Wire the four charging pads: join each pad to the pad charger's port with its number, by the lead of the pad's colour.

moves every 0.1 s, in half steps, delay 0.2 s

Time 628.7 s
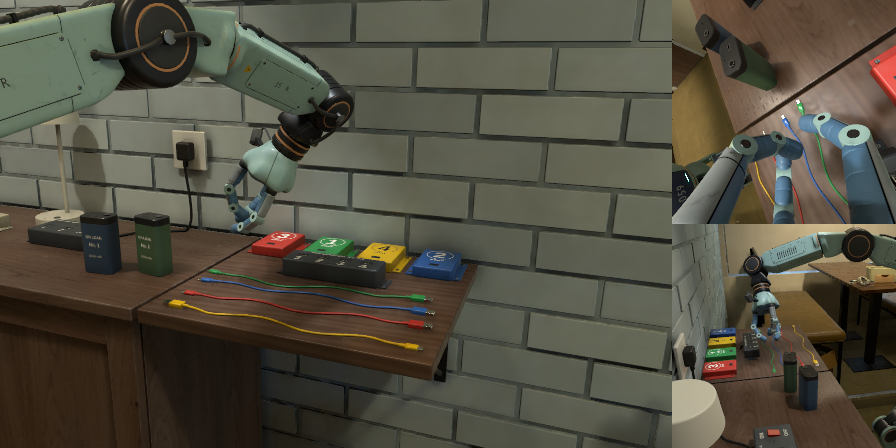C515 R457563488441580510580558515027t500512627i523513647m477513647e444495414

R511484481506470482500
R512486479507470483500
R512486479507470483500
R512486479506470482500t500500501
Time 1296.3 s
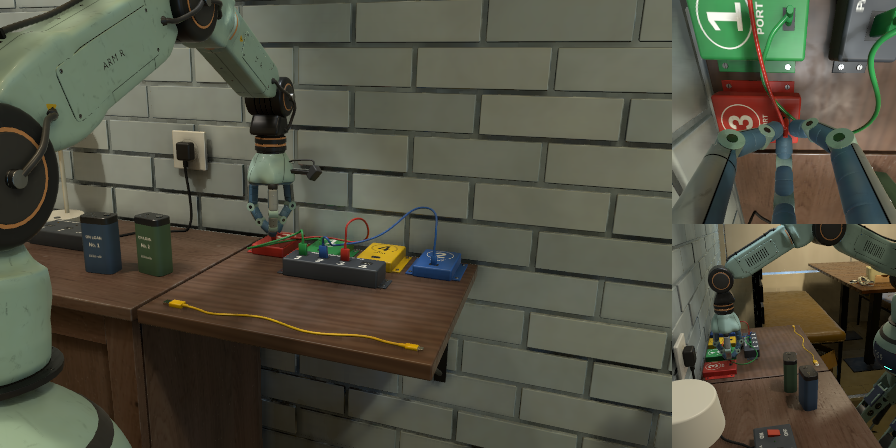C515 R470578523500600500423500437005t500490647i512507647m494503644e445482447

hold
Rt500505498i498498500
hold
Rt500505498
Ri497498499
hold
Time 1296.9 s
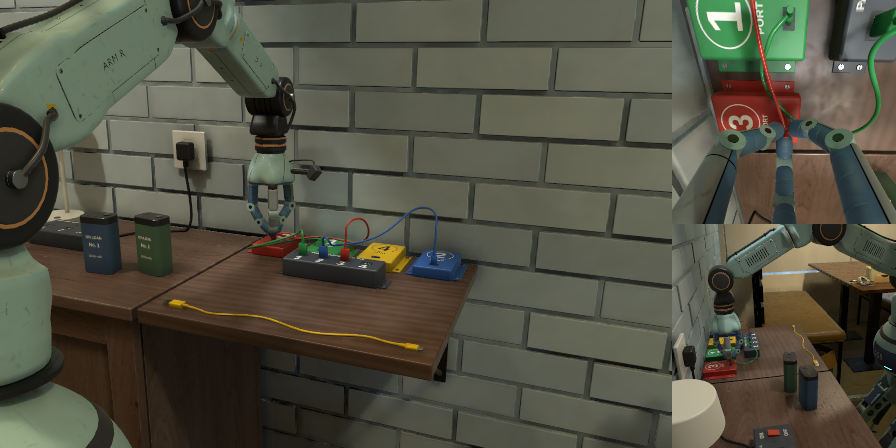C515 R470578523500600500423500437003t500492646i512507647m494504644e445482447

Rm500499500
Rt500505498i498497499
hold
hold
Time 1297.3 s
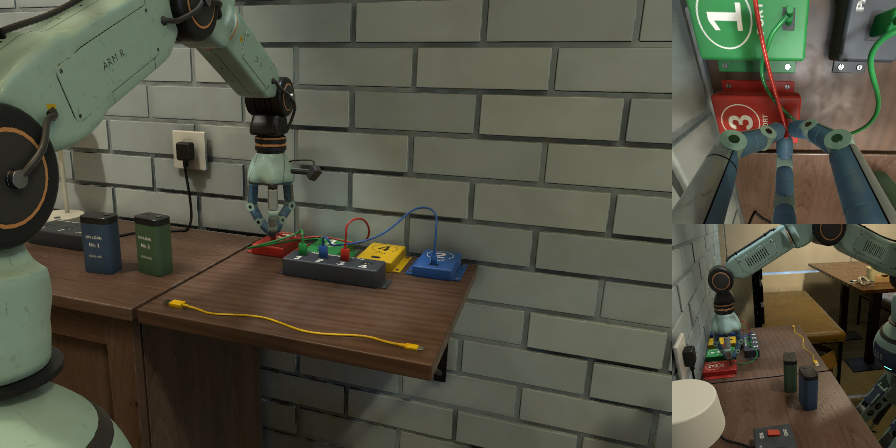C515 R470578523500600500423500437003t500492646i511507647m494504644e445482447

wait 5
Rm498501500
Rt500507497
Rt500507496
Rt500507496m498500500
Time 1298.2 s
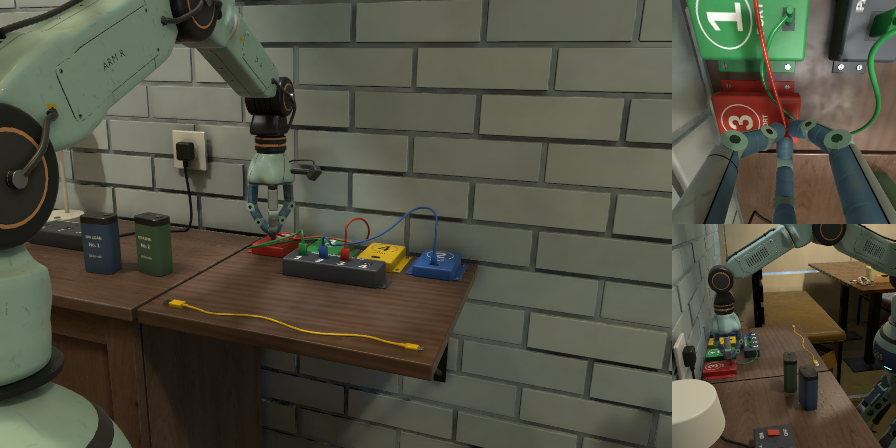C515 R470578523500600500423500437003t500493646i511507647m494505644e445483447

Rt500507496m497500500
hold
hold
hold
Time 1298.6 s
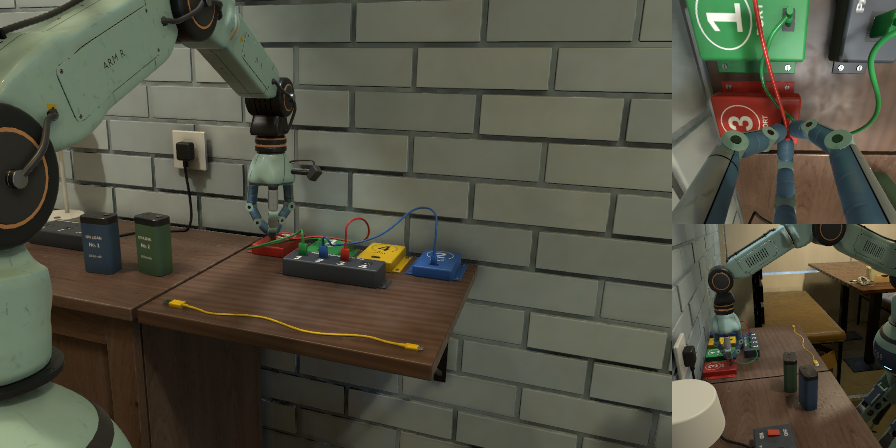C515 R470579523500600500423500437004t500495645i511508647m492507644e445483447

hold
hold
hold
hold
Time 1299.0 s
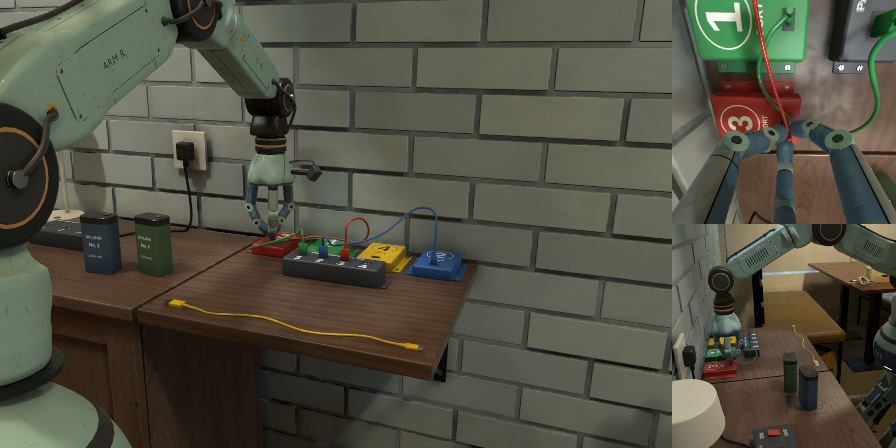C515 R470579523500600500423500437005t500496645i512509648m490507644e445483447

hold
hold
R500500500
R500498500
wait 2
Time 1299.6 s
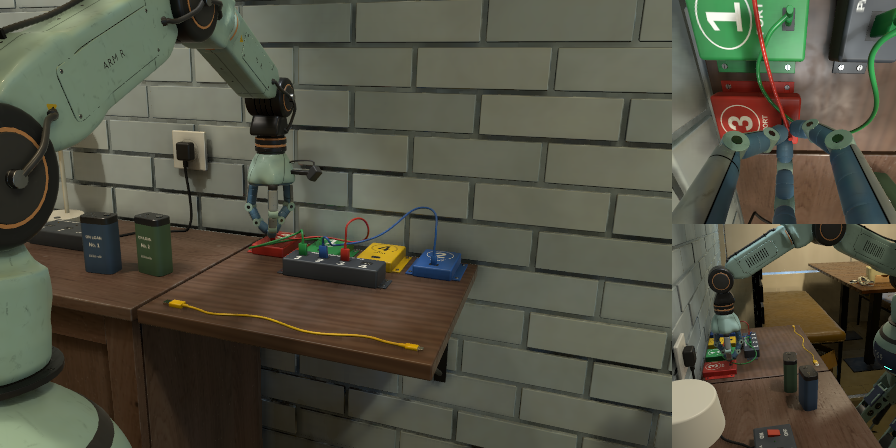C515 R470579523500600500423500437004t500496644i512509648m490507644e445482447

R502498501t500497502m497501500
Rt500495502
R500500500t500494503
Rt500494503m497502501
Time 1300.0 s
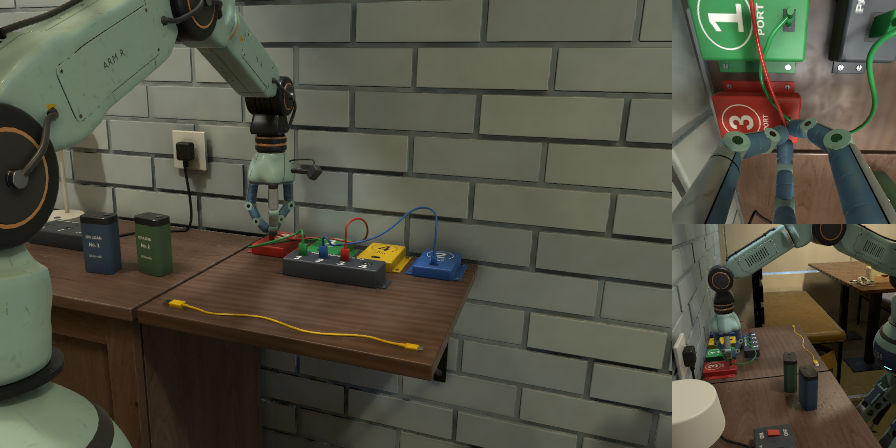C515 R470578523500600500423500437005t500496645i511506647m488508644e445482447

Rt500496502m497502501
Rt500499501
Rt500501500
R500504500t500493501i502502500m503497502
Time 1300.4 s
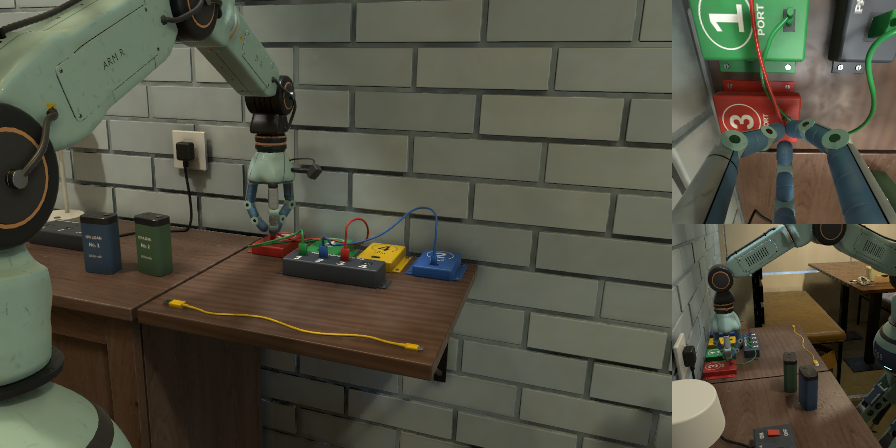C515 R470578523500600500423500437008t500493646i510505646m485509645e445482447

R500508500t500491501
R500512500t500490501
Rt500493501
Rt500495502
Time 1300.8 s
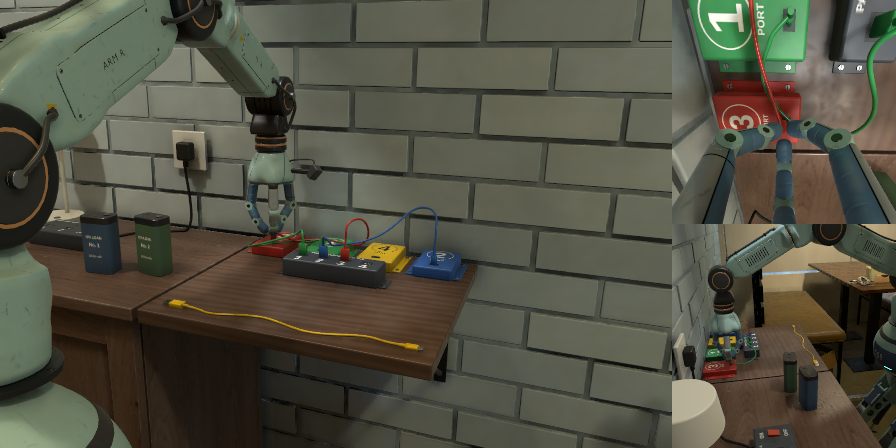C515 R470578523500600500423500437011t500488645i511506646m488507647e445483447

R498506499
hold
Rt500500501
Rt500502500
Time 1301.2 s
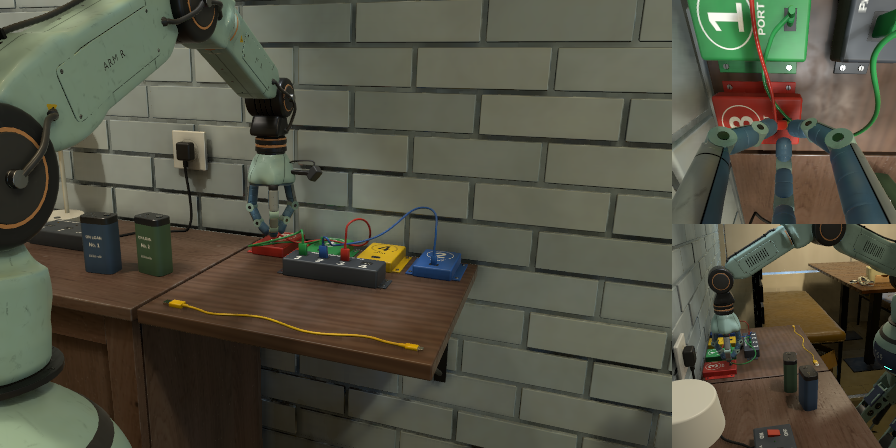C515 R470579523500600500423500437014t500482647i512506646m488507647e445483447

Rt500503500
Rt500504499
Rt500505499
Rt500505498
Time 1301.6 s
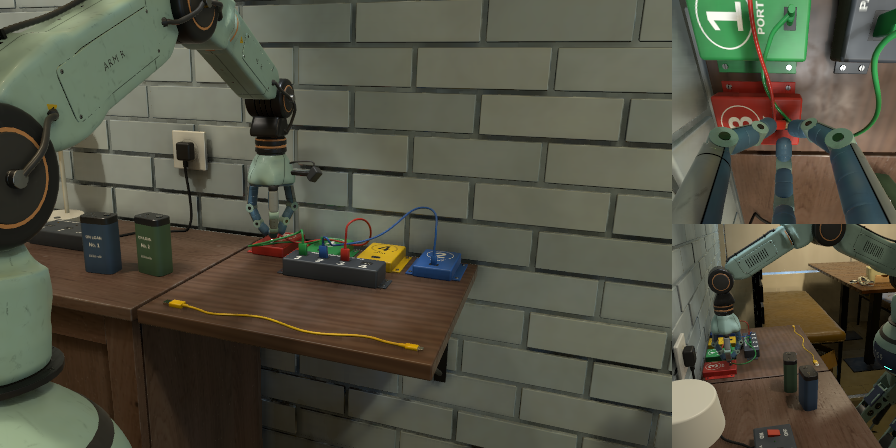C515 R470579523500600500423500437014t500483648i512506646m488507647e445483447

Rt500505498
Rt500505498
hold
Rt500504499
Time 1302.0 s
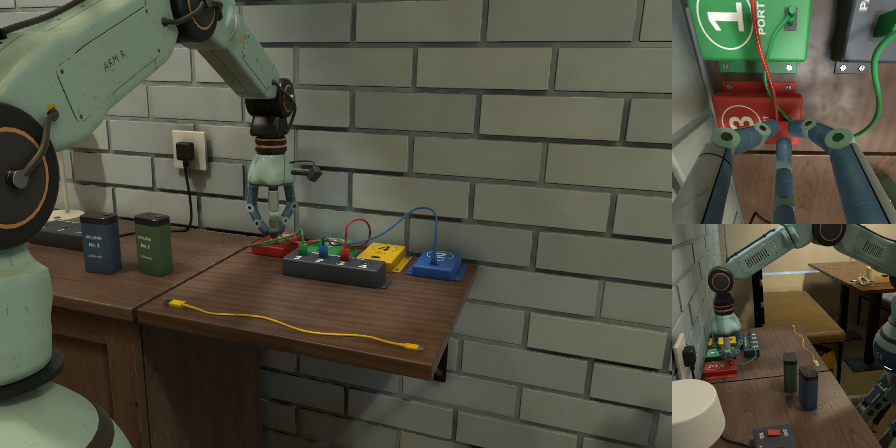C515 R470579523500600500423500437011t500486647i512506646m488507647e445483447

hold
Rt500502500
hold
Rt500499501
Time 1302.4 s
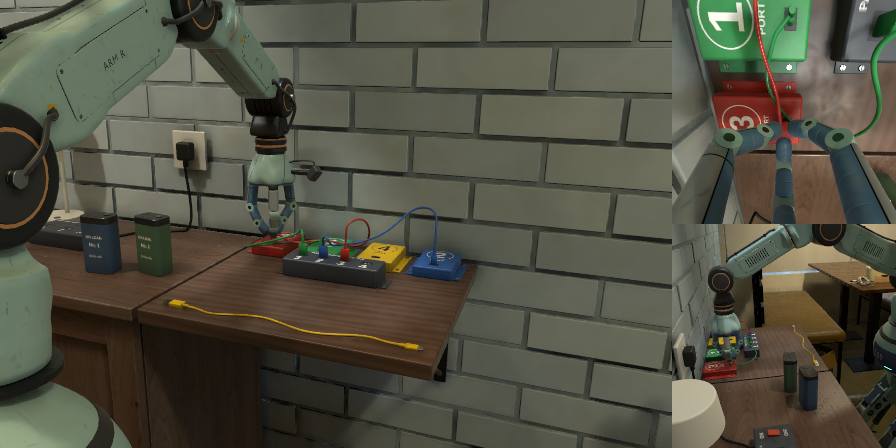C515 R470579523500600500423500437009t500490646i512506646m488507647e445483447

hold
Rt500498501
hold
hold
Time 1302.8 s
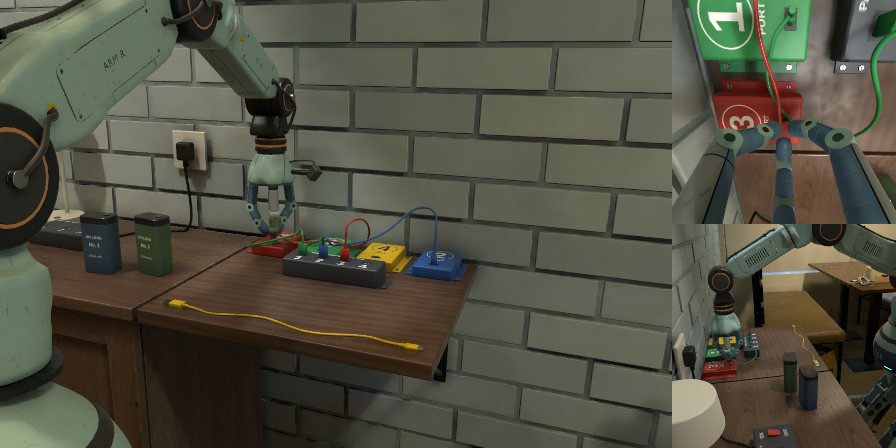C515 R470579523500600500423500437010t500488646i512506646m488507647e445483447

Rt500499500
hold
hold
Rt500501500
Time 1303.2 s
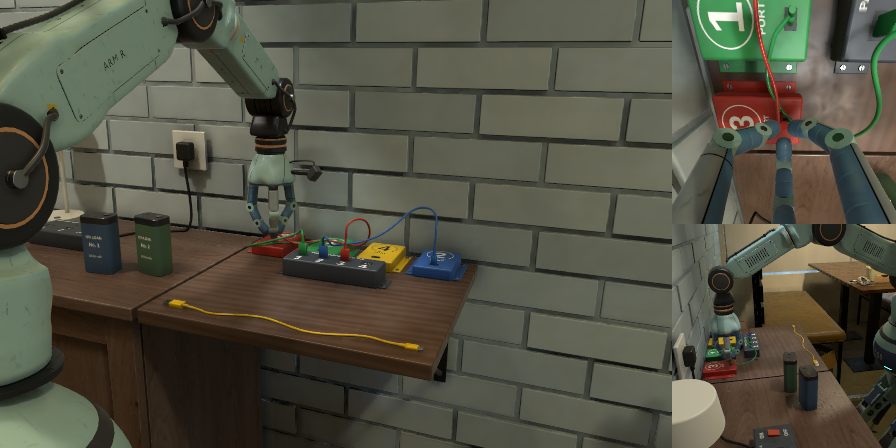C515 R470579523500600500423500437012t500486647i512506646m488507647e445483447

hold
R500504497500500497500t500502500
R498504496
R495504496501500496500t500503499
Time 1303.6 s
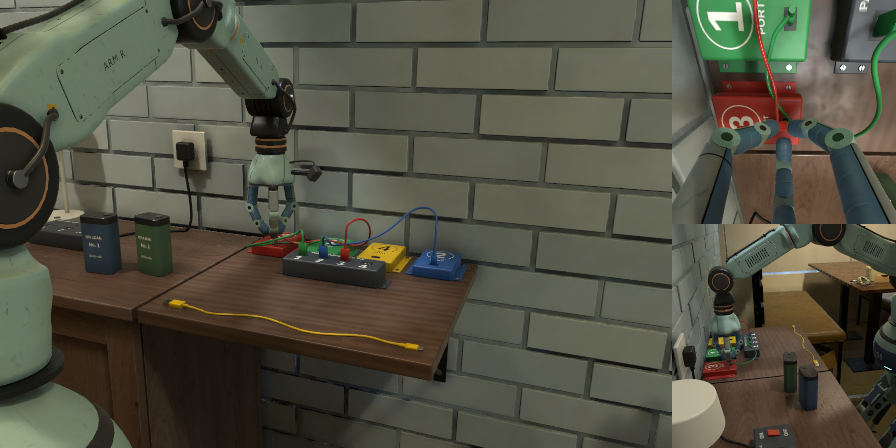C515 R470579523501600500423501436012t500485647i512506646m488507647e445482447

R495504496503500492500
R495504496503500492500
R495504496501500491500t500503499
R496504495501500491500
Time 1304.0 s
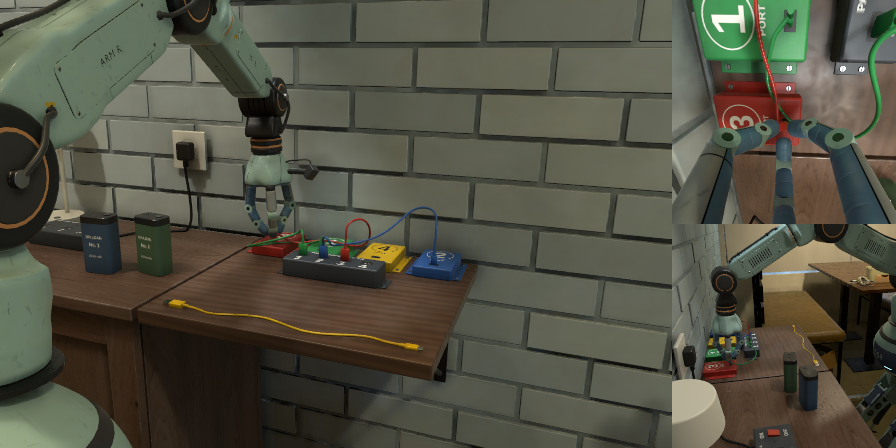C515 R469579523506600502423506436011t500486647i512506646m488507647e443480446

R496504495503500492500
R498506496502500494500
R498506499501500496500
R498506499
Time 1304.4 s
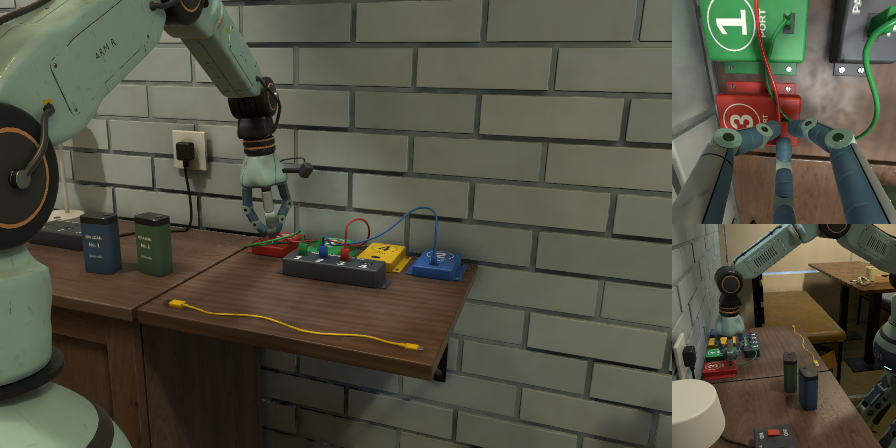C515 R469579523512599504424512436010t500488646i512506646m488507647e441477445

hold
Rt500500501
hold
Rt500499500
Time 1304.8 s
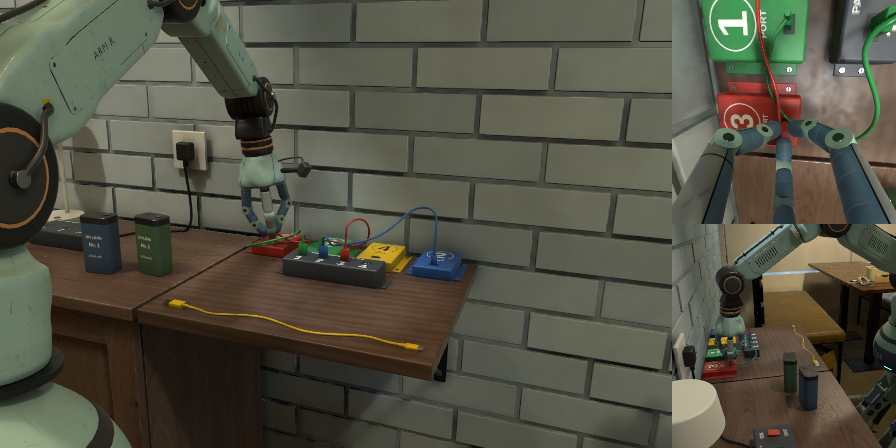C515 R469579523513599505424513436010t500488646i512506646m488507647e441477445

hold
hold
R500504497500502497500
R500504497499502494500
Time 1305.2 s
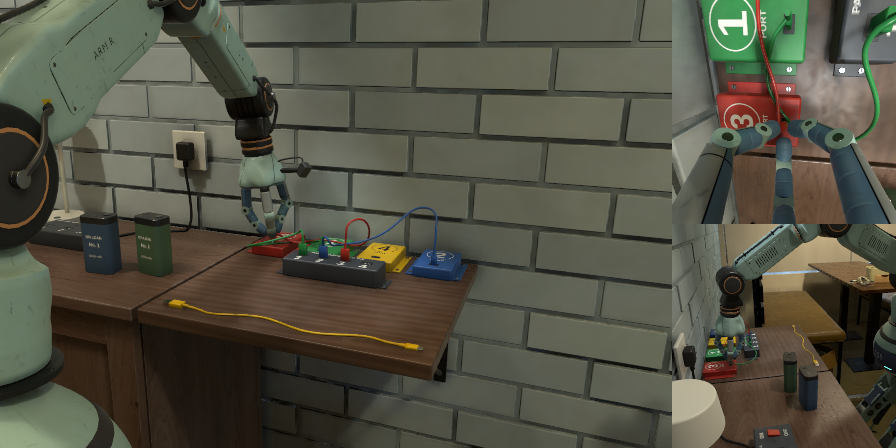C515 R469579523513599505424513436011t500487646i512506646m488507647e441477445

R497504498500502493500
R495504496500502493500
R495504496501502491500t500501501
R497504498501502491500
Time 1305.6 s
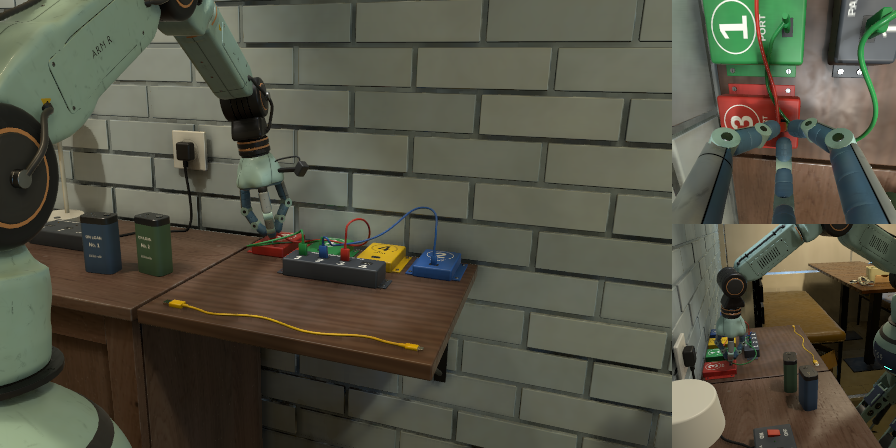C515 R469579522518598505424517438011t500487646i512506646m488507647e439476445

R497506498501502491500
R497506498501504491500
R495506496500504490500
R495506496500502490500
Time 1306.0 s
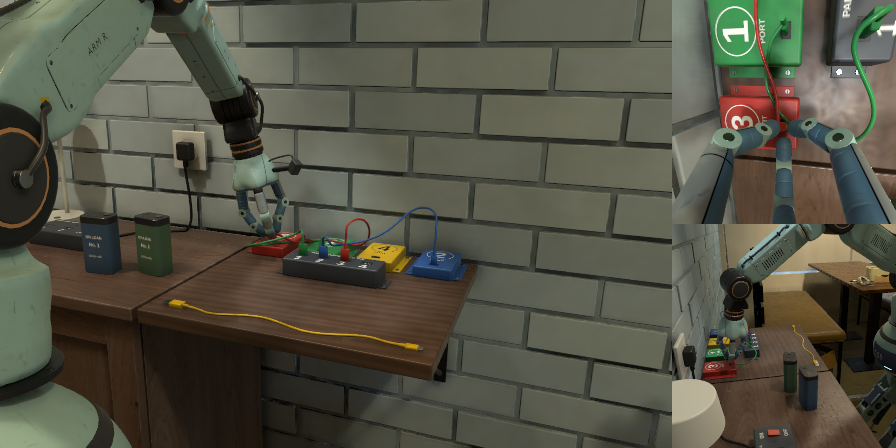C515 R468579522525597506424524439011t500487647i512506646m488507647e437475444

R495506496501502491500t500501499
R497506498501504491500
R497506498501504491500
R497506498501502491500
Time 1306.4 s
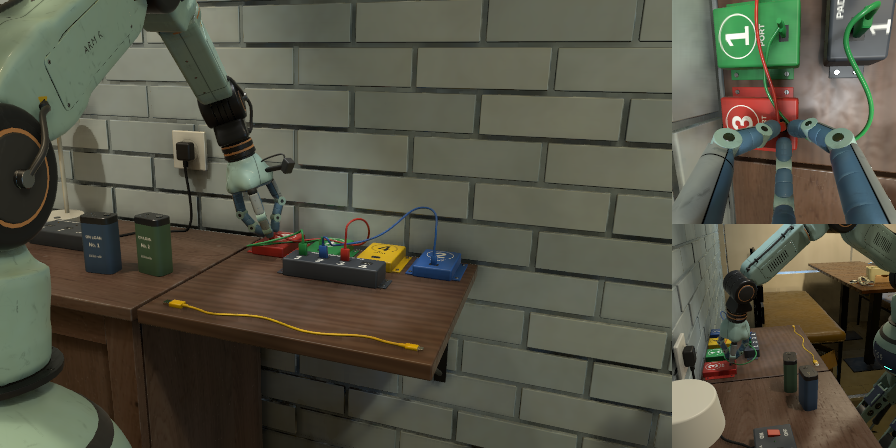C515 R468579521532594507425530441010t500487646i512506646m488506647e435474444

R497506498501502491500
R498506499501502491500
R498504499500502493500
Rt500499501
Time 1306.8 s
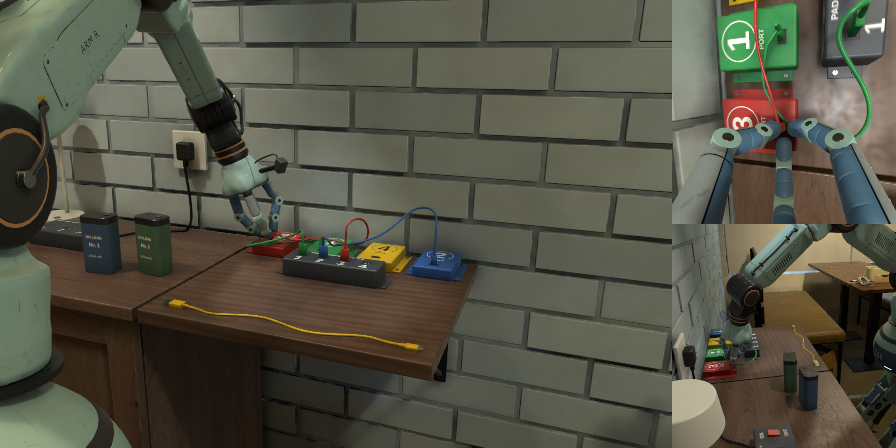C515 R467579521539592507426536443010t500488646i512506646m488506647e433474444

R501504498500500497500
R501504498
hold
hold
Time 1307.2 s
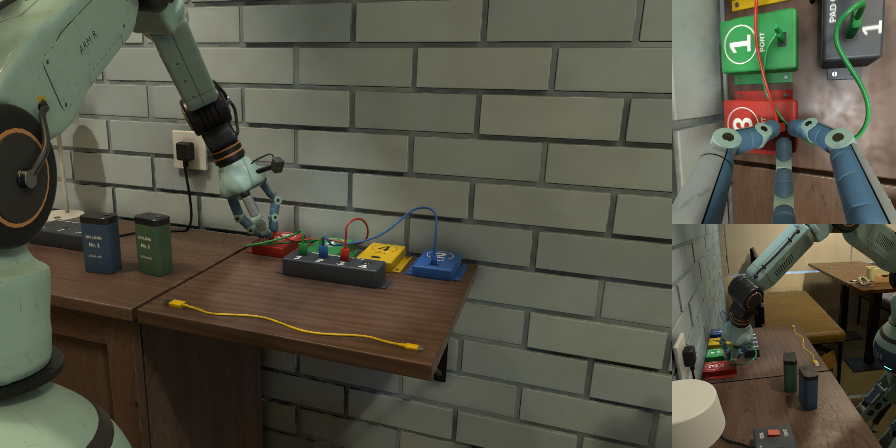C515 R467579521541591507427538443011t500487647i512506646m488506647e432474445

hold
R500504500502504501500
R501504498502506501500
R501504498502506501500
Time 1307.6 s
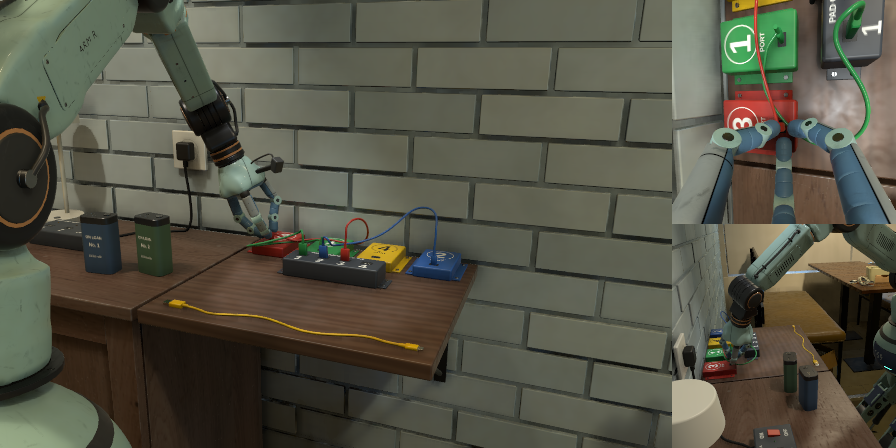C515 R467579521541591507426538444011t500487647i512506646m488506647e432473445

R500504500503508502500
R498504499503510502500
R498504499504508501500
R500504497504508501500
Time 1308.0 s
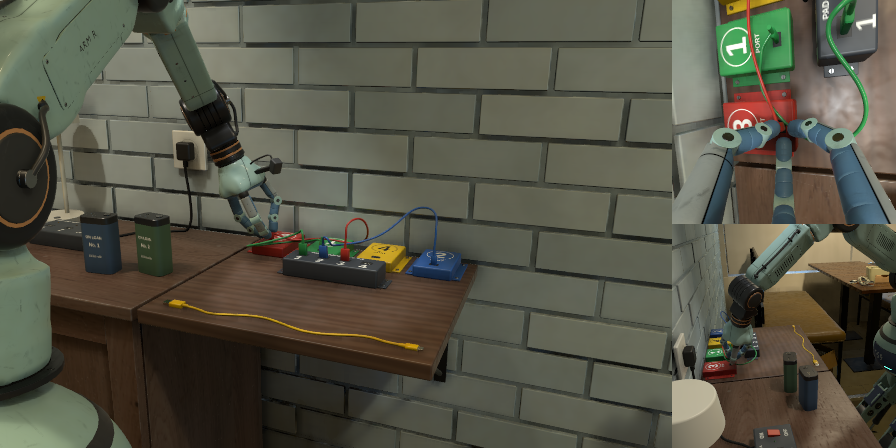C515 R467579521541591507423538449011t500487647i512506646m488506647e432473445

R501504496503510502500
R500504497503510502500
R501504498503510500500
R501504498503510500500
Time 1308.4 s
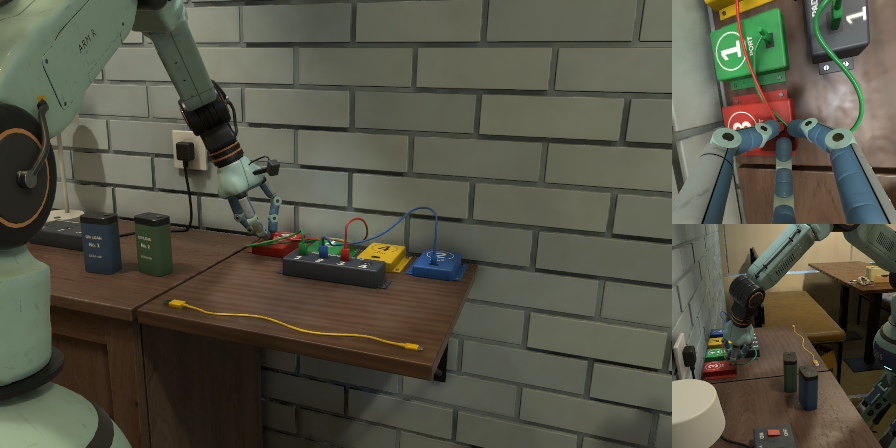C515 R466579520541591507420539456011t500487647i512506646m488507647e432473444

R501504498503508502500
R500504497503508502500t500500499
R500504497504508501500
hold
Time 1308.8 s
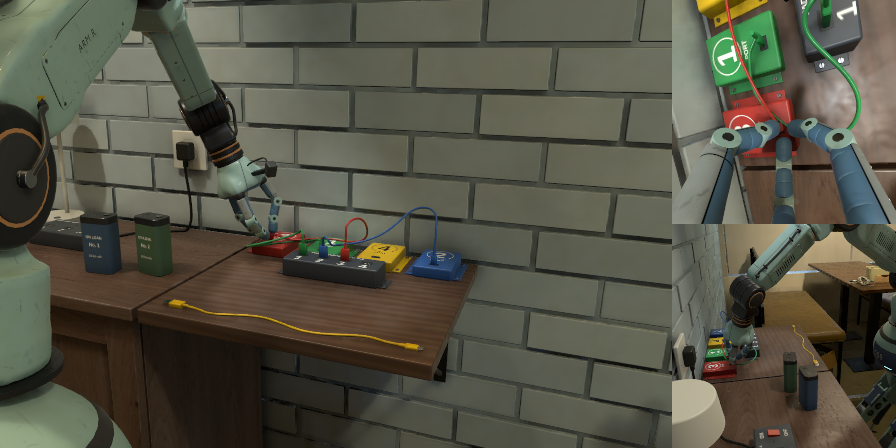C515 R467579520541591507417540462011t500487647i512506646m488507647e432473444

R500502500502504501500t500500501
hold
Rt500499501
R502502501
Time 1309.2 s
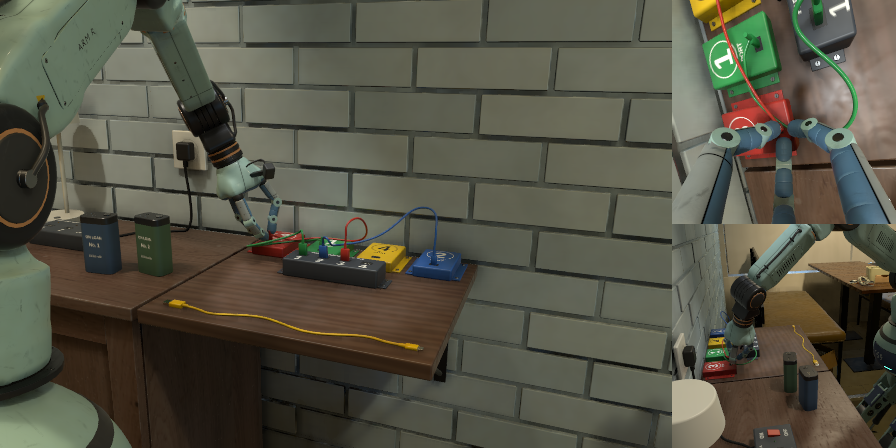C515 R466579519541591507415541465010t500488646i512506646m488507647e432472444

Rt500498501
hold
hold
Rt500498501
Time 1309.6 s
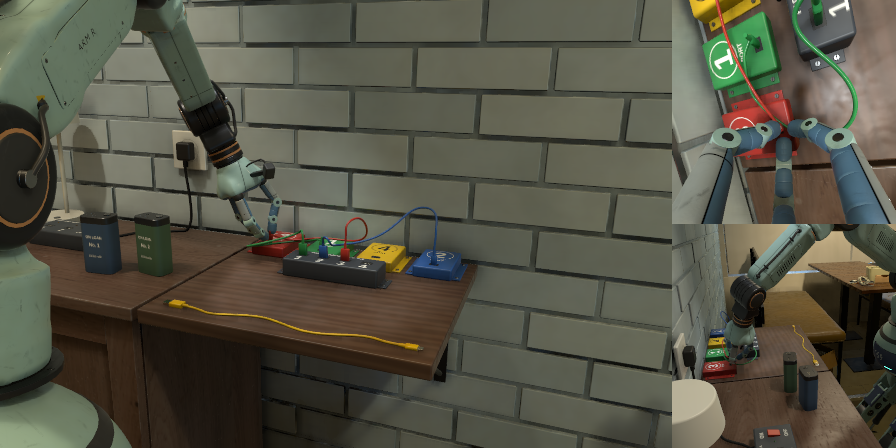C515 R466579519541591507415541465010t500487646i512506646m488506647e432473444

hold
R502502501
Rt500498501
R504502501
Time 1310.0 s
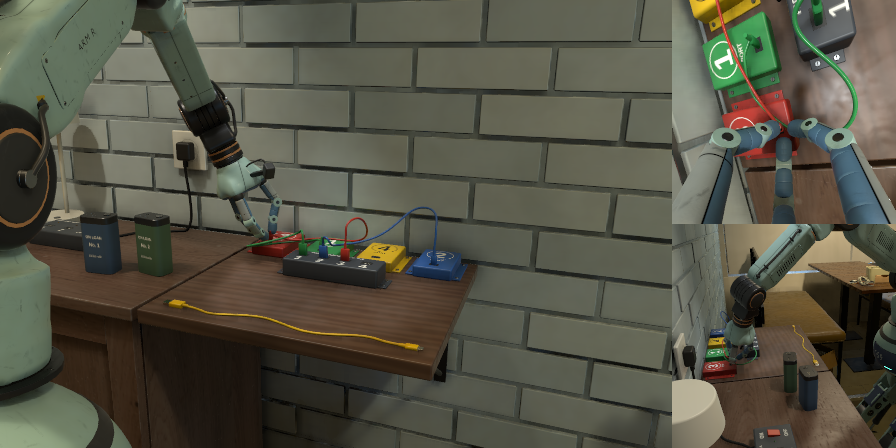C515 R466579519541591507415541465011t500487646i512506646m488507647e432473444

R506504502t500499501
R506504502
R506502502
R506502502
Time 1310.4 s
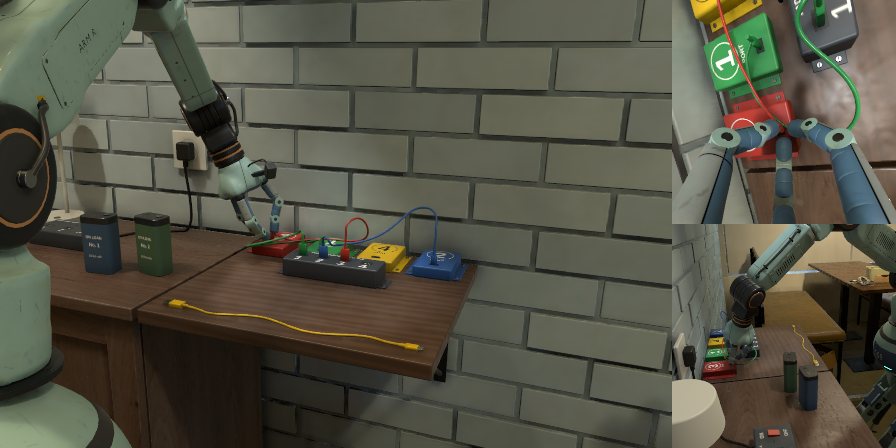C515 R467579520541591507415541465012t500486647i512506646m488507647e432473444

R504504501t500501500
R503504502
R502502504
R499502504t500502500
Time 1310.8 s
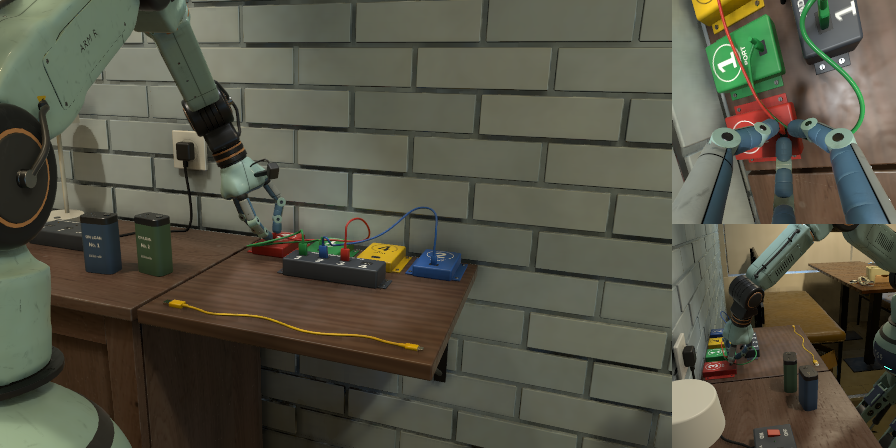C515 R468579520541591507415541465012t500485647i512506646m488507647e433473444

R499502504
R502502504
R502502504t500502499
R502502504
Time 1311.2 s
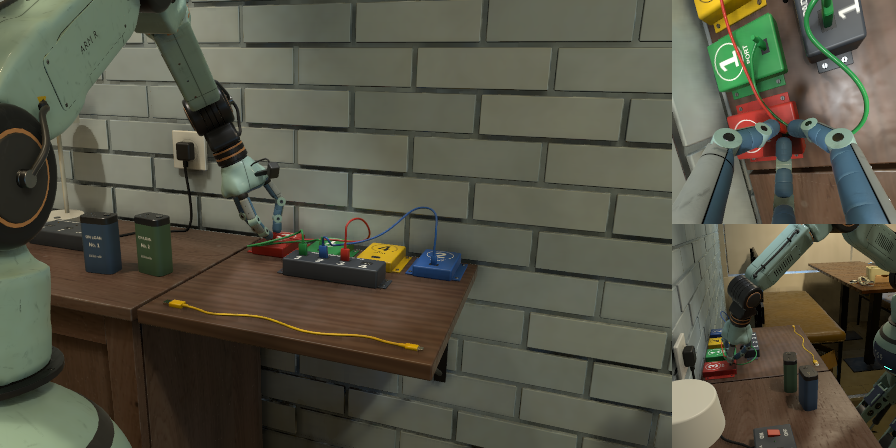C515 R468579521541591507415541465011t500487648i512506646m488507647e433474445

hold
hold
hold
hold
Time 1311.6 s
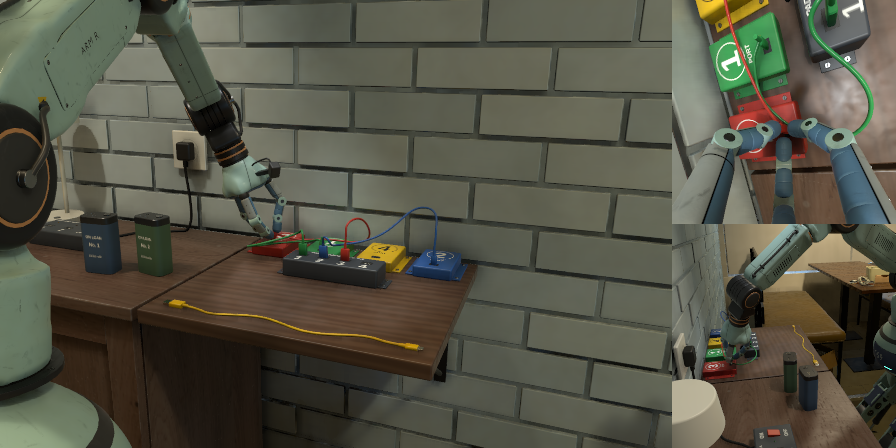C515 R469579521541591507415541465010t500488647i512506646m488507647e433474445

Rt500499499
hold
Rt500499500
hold
hold
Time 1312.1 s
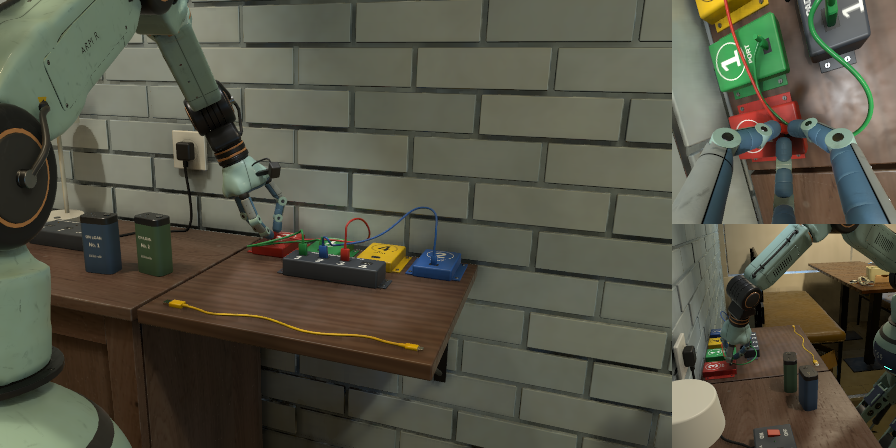C515 R469579521541591507415540465011t500487646i512506646m488507647e433474445

R499502502
R497500500
R494500501t500501500
R494500501
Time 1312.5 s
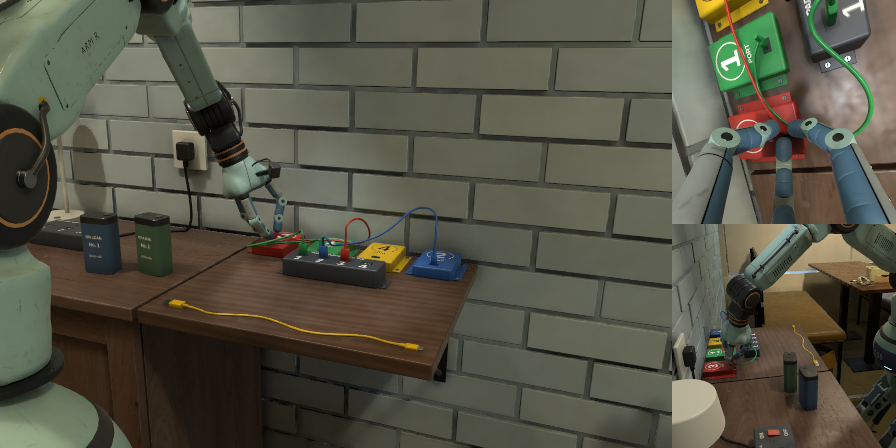C515 R468579521541591507415540465011t500486646i512506646m488507647e433474445

R496500502
R497502500
R497502500
R496502502
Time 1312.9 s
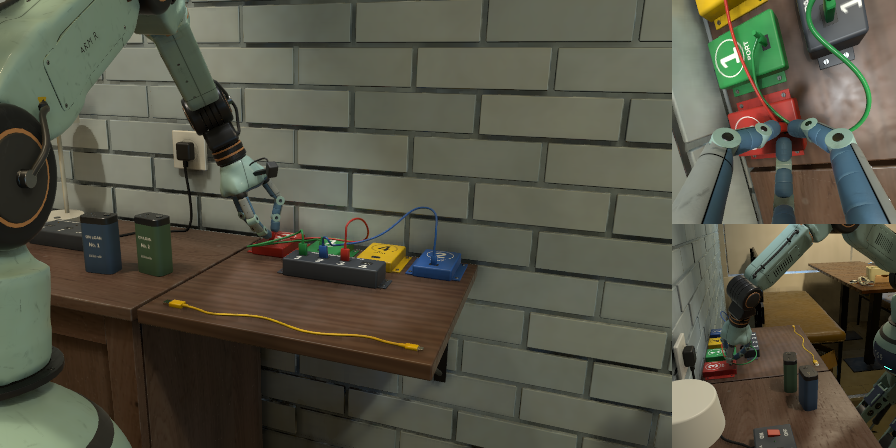C515 R467579522541591507415540465011t500487646i512506646m488507647e432474445

R494502501
R496502499503500500500t500500501
R497502498506500499500
R498502496507500497500
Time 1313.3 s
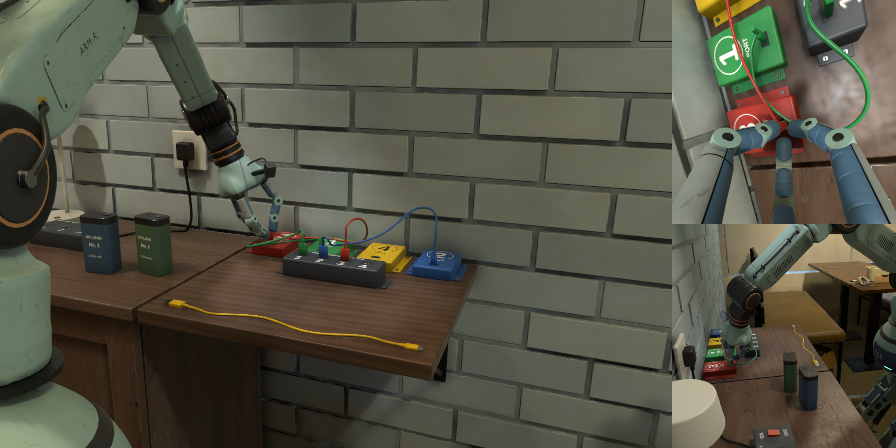C515 R466579522541591507415541465011t500487646i512506646m488507647e432474445

R499502494508500496500t500499500
R499502494508500496500
R498502496508500496500
R496502495508500499500
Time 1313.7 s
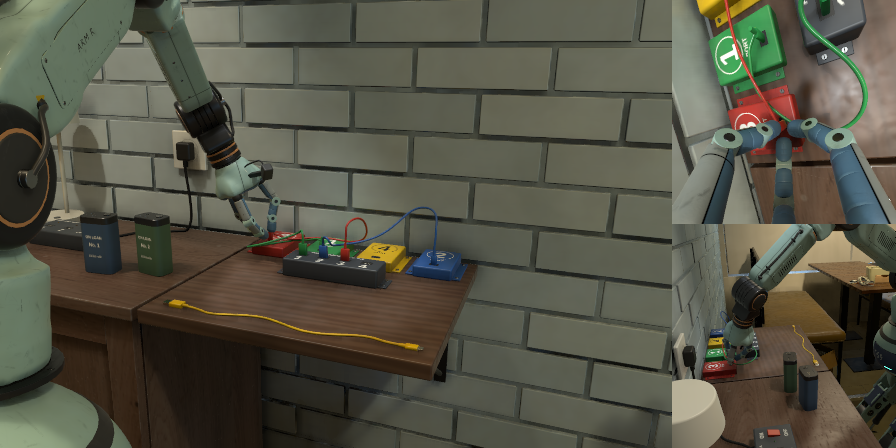C515 R466579521543589512416545468011t500487647i512506646m488506647e431471443

R496502495508500499500
hold
R500502500504500498500
R500502500
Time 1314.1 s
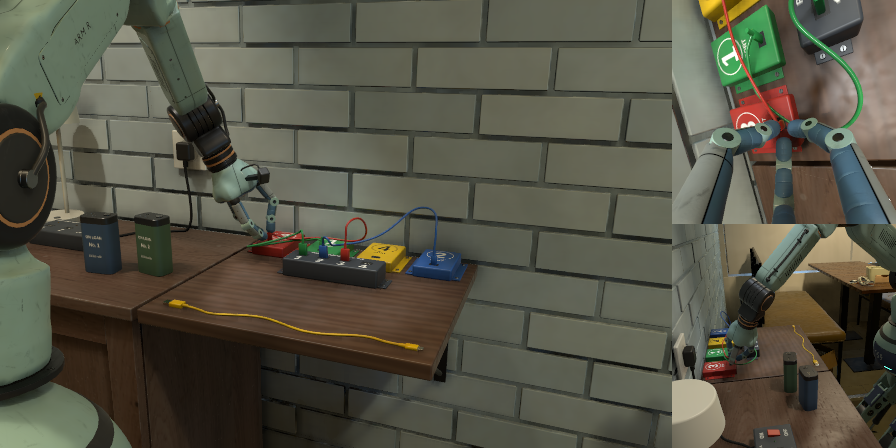C515 R465579520545588518417548471011t500487647i512506646m488506647e430469442

hold
hold
hold
R501500498
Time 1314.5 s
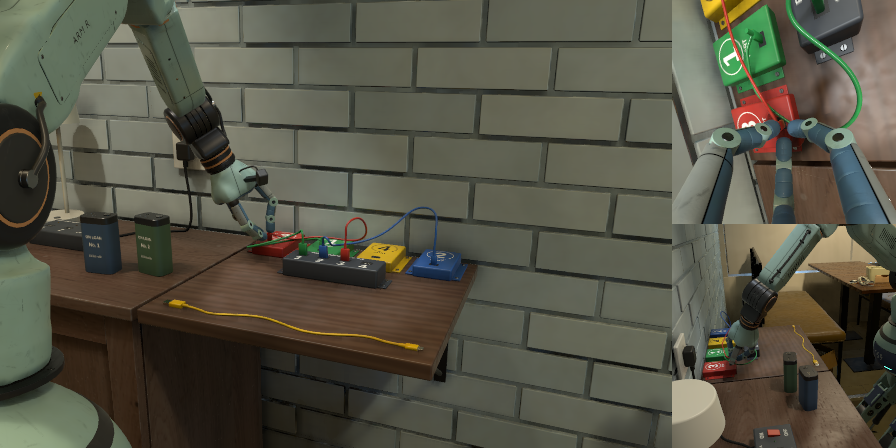C515 R465579520545587519418549471011t500487647i512506646m488506647e430469442

R500500497
R498502496
R498502496
R501500498
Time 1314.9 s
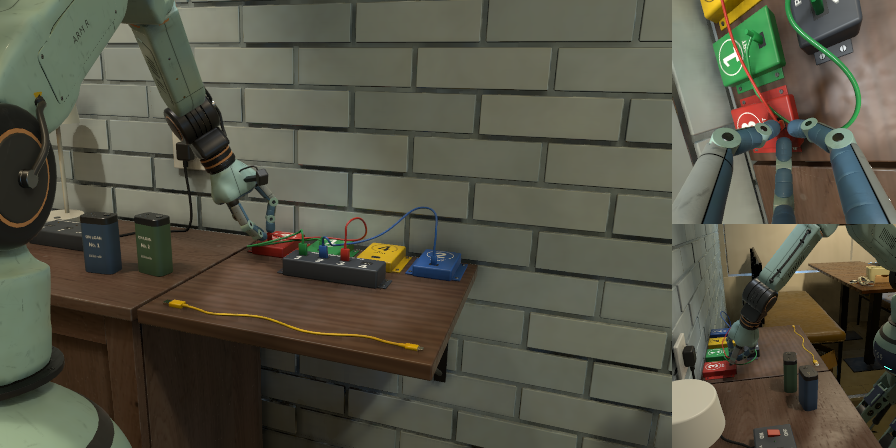C515 R465579520545587519418549471011t500487647i512506646m488506647e430469441

R504500498
hold
R504502498
R506502499
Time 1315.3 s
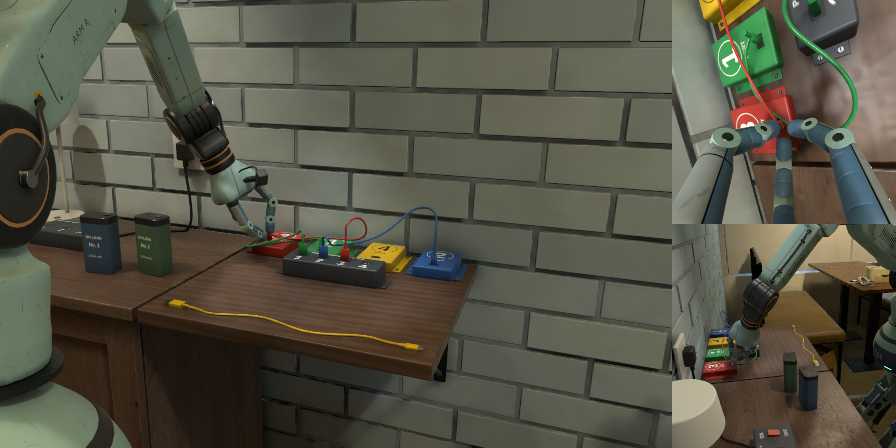C515 R465579519545587519418549471011t500487647i512506646m488506647e430468441

R506502499
R506502499
R506502499
hold
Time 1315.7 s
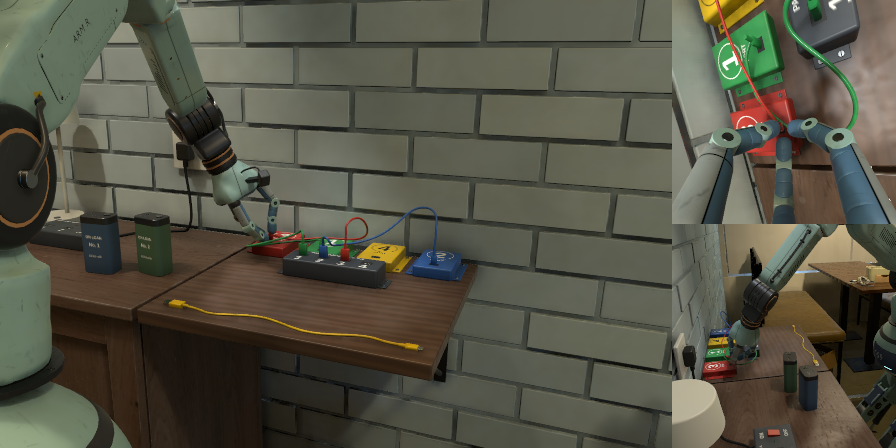C515 R466579519545587519418549471011t500487647i512506646m488506647e431468441

R503502502
R502502504
R502502504
R502502504t500501500
